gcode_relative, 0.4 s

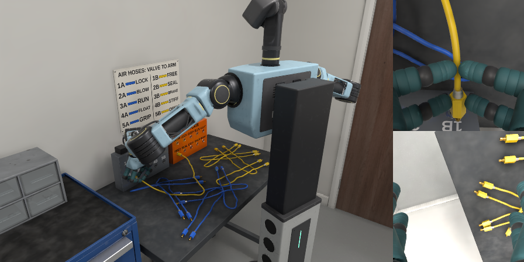R 302 -364 1031, 0 0 -100, 0 100 0, 112, tips 19 -66 131, 19 66 131, -19 66 131, -19 -66 131. L 372 420 891, 1 0 -100, -34 94 0, 1, tips 19 7 109, 19 -9 109, -19 -13 109, -19 14 109. Base. Camera -662 764 1549, 79 -49 -37, -54 -84 -2

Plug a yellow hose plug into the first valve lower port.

T2 G91 G1 X9.0 Y2.0 Z-21.7 A0.3 B0.2 C-0.2 S0.0
